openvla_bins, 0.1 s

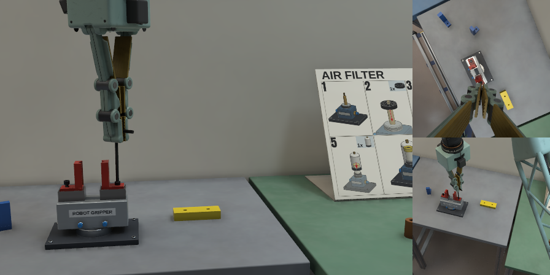R -151 -15 832, 1 98 19, 42 -18 89, 4. Camera 336, 0 -98 -20

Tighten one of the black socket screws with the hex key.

128 126 128 128 110 124 0
